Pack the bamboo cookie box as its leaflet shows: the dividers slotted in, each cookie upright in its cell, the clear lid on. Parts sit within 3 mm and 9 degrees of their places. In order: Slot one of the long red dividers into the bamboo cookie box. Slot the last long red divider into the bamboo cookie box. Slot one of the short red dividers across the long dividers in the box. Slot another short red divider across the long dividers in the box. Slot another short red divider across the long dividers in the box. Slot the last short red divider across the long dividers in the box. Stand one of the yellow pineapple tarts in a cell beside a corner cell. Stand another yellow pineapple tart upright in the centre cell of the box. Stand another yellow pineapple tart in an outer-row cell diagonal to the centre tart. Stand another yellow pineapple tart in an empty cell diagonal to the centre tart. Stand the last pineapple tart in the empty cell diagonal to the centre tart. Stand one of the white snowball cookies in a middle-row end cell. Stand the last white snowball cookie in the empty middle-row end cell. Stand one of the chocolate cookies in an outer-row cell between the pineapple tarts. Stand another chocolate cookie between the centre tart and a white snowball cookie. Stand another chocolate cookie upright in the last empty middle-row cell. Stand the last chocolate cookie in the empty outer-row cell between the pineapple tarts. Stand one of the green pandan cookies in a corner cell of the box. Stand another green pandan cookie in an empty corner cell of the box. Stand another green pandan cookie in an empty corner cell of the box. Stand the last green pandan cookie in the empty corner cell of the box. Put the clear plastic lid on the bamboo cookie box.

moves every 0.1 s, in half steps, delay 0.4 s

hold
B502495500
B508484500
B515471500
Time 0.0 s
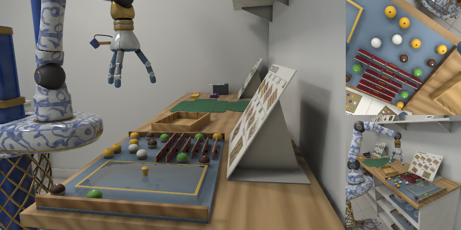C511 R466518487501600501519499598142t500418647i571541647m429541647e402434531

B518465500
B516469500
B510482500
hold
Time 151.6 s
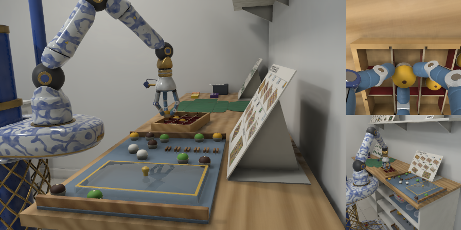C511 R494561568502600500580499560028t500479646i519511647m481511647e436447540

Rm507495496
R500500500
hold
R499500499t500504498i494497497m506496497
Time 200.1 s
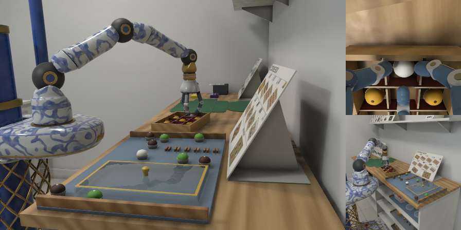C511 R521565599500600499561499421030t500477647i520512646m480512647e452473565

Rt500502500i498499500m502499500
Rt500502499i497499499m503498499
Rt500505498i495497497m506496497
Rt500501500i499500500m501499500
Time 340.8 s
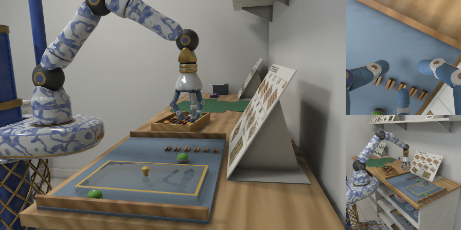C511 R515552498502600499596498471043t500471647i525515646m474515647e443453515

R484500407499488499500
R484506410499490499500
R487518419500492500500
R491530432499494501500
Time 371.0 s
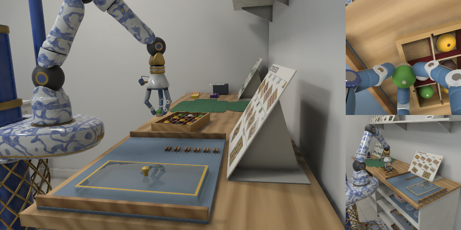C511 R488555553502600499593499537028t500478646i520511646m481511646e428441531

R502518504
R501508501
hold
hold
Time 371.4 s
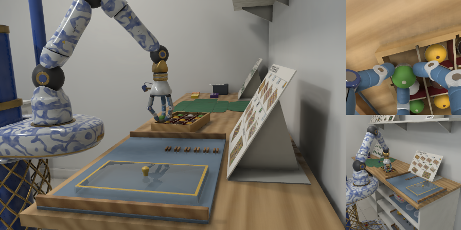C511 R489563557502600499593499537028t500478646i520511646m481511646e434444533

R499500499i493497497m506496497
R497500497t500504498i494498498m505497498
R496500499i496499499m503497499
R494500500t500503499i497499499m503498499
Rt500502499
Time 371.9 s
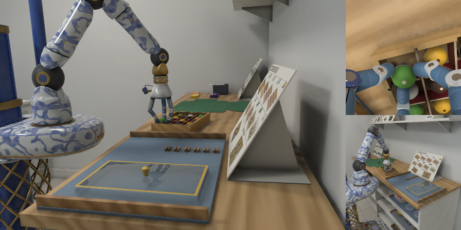C511 R489564557502600500593498537028t500478646i519511646m481511646e434445533

Ri498498499
R499498499m503499499
Rt500502500
Rt500501500i498499499
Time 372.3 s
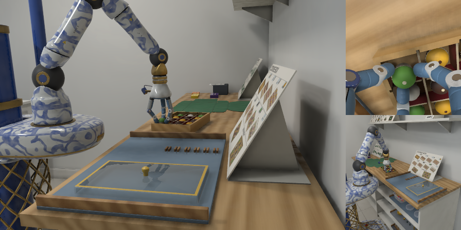C511 R489564557502600500593498537029t500478646i519512646m480511647e434445533

hold
Ri499499499m502499499
R500500500t500501500i499500500m501500500
Rt500499500i501500500m499500500
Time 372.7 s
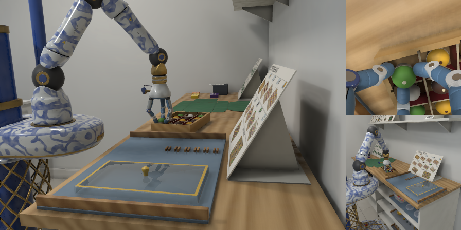C511 R488564557502600500593498537029t500478647i520512646m480511647e434444533

Ri501501500m499501500
Rt500498500i502501500m498501500
Rt500498500i501501500
Rt500498500
hold
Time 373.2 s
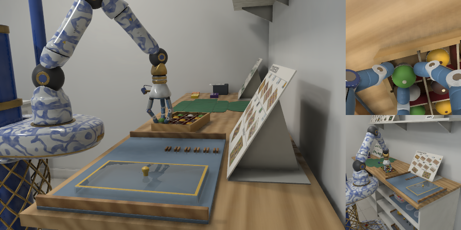C511 R488564557502600500593498537031t500477647i521512646m479512647e434444533

Rt500498500
hold
Rt500498500
Rt500502500i498498500m504498499
Rt500508500i494496500m508495499
R501500499500502500500t500509500i493495500
R501498499500506500500t500503499i496497498m505497498
R500498497500508500500t500501500i499499500m501499500
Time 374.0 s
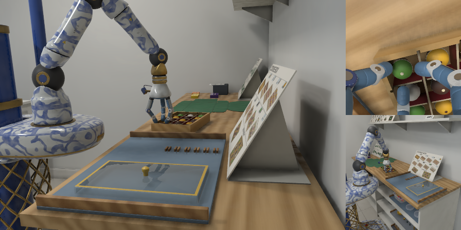C511 R488564557502600500593498537034t500475646i521513646m478513647e434444533

R501502496500510500500t500504501i497498501m503498501
R503504494500510500500t500503501i498499501m502499501
R503504497t500503500i496498500m503499500
R500502500500502500500t500503498i495498498m505498498
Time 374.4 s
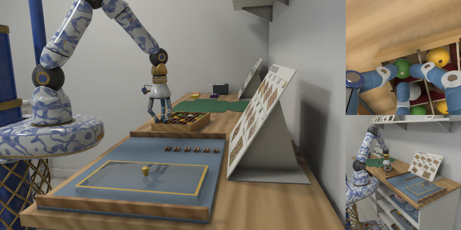C511 R489564557502600499594498534019t500482646i515509645m486508645e434444533

Rt500501500i498499500m501499500
Rt500503499i497498498m503498498
Rt500505498i494497497m506496497
R500502500t500499501i501500501m499501501
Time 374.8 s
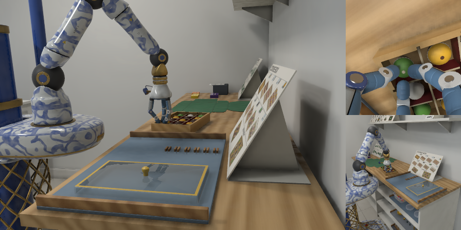C511 R489565556502600499595498530012t500486646i512507646m488507646e434445534

R500504500
R500504500
hold
R500502500m499500500
R500502500
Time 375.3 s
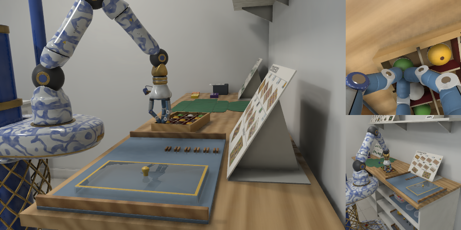C511 R489565556502600499595498530005t500489646i509505645m491505645e434445534

R500502500
hold
hold
R499502501i501501500
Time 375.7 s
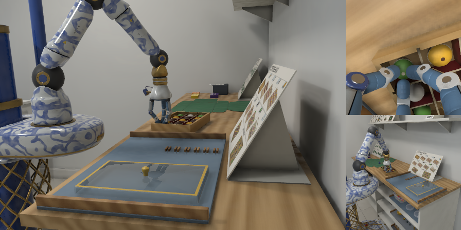C511 R489566556502600499595498530011t500486647i511506647m488507647e435445534

R500502503
R499502504
R497502506
hold
R499500504m501500500
Rt500500499
hold
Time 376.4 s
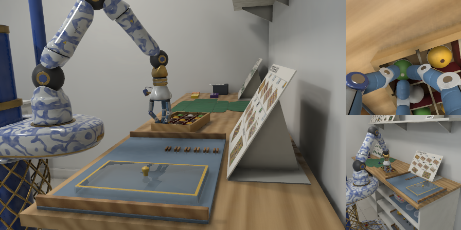C511 R489566557502600499595498530012t500486647i512507646m488507647e435445534

hold
hold
R500498500
R499492499
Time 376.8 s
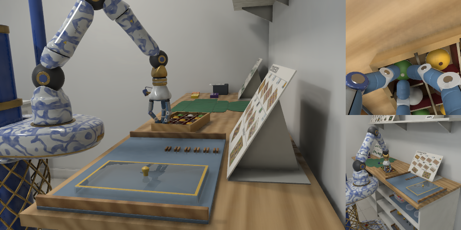C511 R489566558502600499595498530012t500486646i512507647m488507647e435445534

R499484499t500500501
R499480499
R499478499
R500478500
R499482501
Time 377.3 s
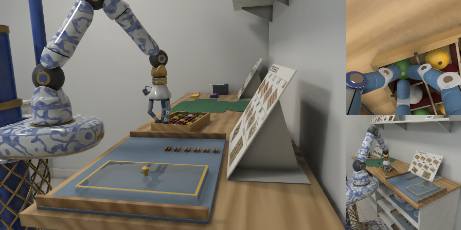C511 R488564557502600499595498530011t500486646i512507647m488507647e434445534

R499488501
R500494500
hold
hold
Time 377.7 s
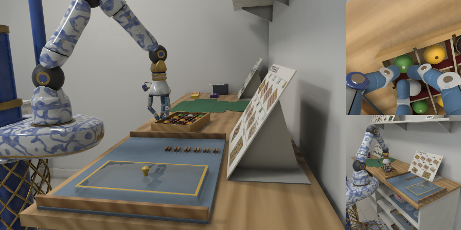C511 R488560558502600499595498530011t500486647i512507647m488507647e431443534

hold
R501494493t500495500i504502500m495503500
R501488484t500489500i509505500m490505500
R500480467i509505500m490505500
R499476453
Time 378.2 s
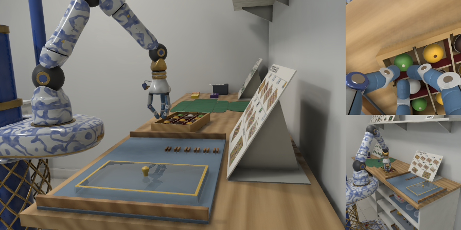C511 R488560558502600499595498530011t500486647i512507647m488507647e431443534

R498472436m497502500
R496472424
R497480411
R496492402
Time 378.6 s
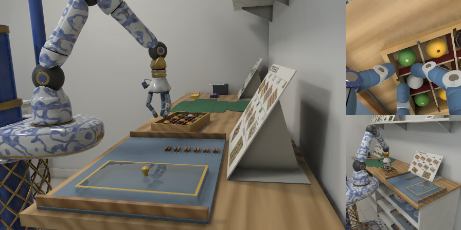C511 R488557553502600499595498530030t500476647i520511646m480511647e428441531

R496498400
R498498398
R498498398
R498500398
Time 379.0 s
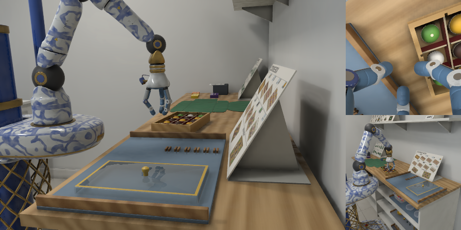C511 R488552536502600500595498530034t500475647i522512647m478512647e423439525

R498500401497498500500
R498500398
R498500398
R496500400
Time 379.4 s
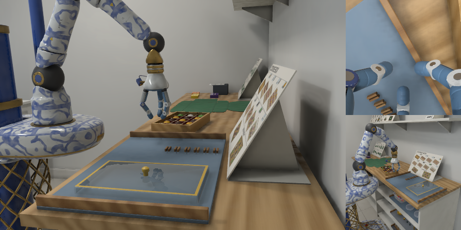C511 R487552515502600500595498530034t500475647i522512647m478512647e422439518

R498500401
R499502405
R498500404
R498498401
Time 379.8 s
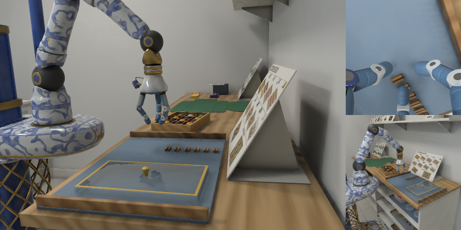C511 R486552493502600499595499531034t500475647i522512647m478512647e423441511

R498498401500498500500
R496498400
R496498400
R495498401
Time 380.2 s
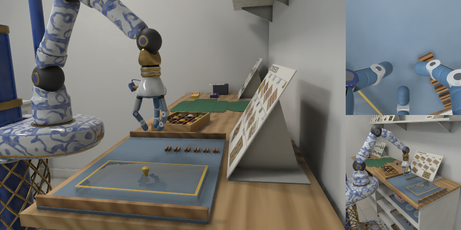C511 R486552473502600499595499531034t500475647i522512647m478512647e425445502

R496498402
R495502404
R497512411
R500522419
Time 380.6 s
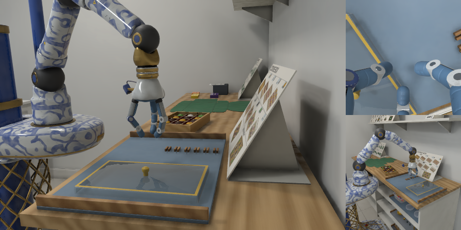C511 R485551452501600500595499532034t500475647i522512647m478512647e427451492

R498530436
R498534455
R497528473
R499522486
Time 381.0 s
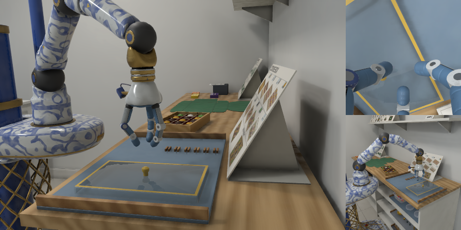C511 R484553432501600500595499532034t500475647i522512647m478512647e430460481

R498512496499498499500
R499504499
hold
hold
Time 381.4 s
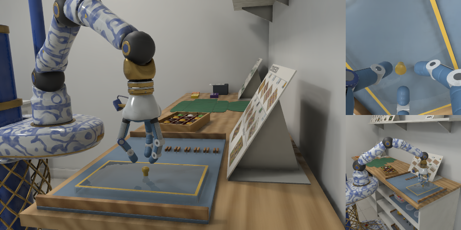C511 R484559424501600500595499532034t500475647i522512647m478512647e431466477

R501502499
R501504499
R501510499
R501514499
R501516499
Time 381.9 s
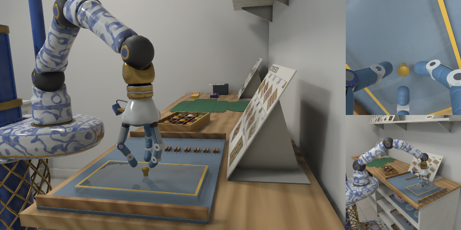C511 R484560423502600499595498532034t500475647i522512647m478512647e431466477

R500518500
R500516500
R500512500
R499506499
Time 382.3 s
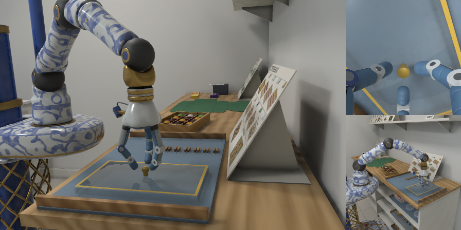C511 R484563423502600499595498532034t500475647i522512647m478512647e432468476

R497504500
hold
hold
hold
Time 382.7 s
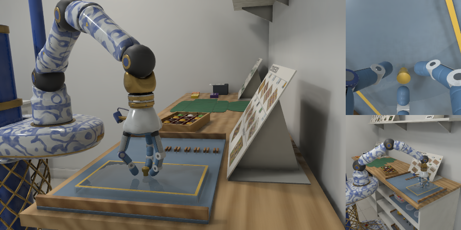C511 R484566423502600499595498532034t500475647i522512647m478512647e432469475

R503498500t500506500i496498500m504498500
hold
Rt500506500i496498500m504498500
R500500500t500506500i496498500m504497500
Rt500506500i496498500m504497500
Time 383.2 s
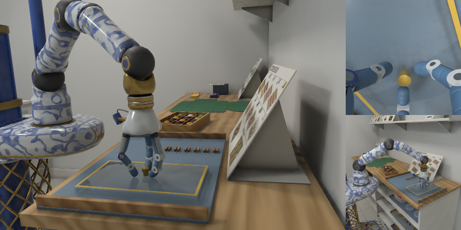C511 R484566423502600499595498532033t500475647i522512647m478512647e432469475

Rt500506500i496497500m504497500
Rt500501499i496497500m505498500
Ri498499500m505498500
Rt500503499i498499499m502499499
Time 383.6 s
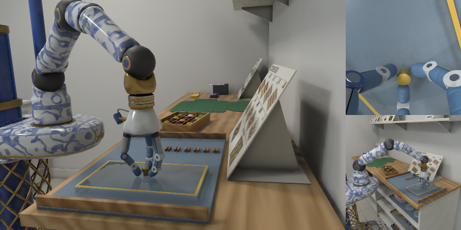C511 R484566423502600499595498532021t500484647i517510647m483510647e432469475

Rt500510496i490495495m509495495
Rt500515493i484491490m515492490
R500500500i484490490m516491490
Rt500512494
R500496500i485491491
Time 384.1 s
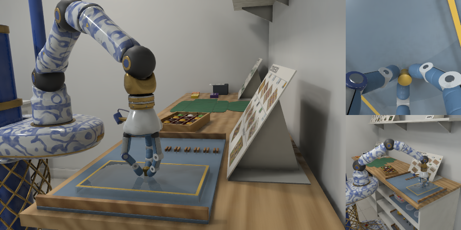C511 R484566423502600499595498532014t500486647i515508647m486507647e432469475

R500490500
R500484500m515492491
R500478500
R500470503
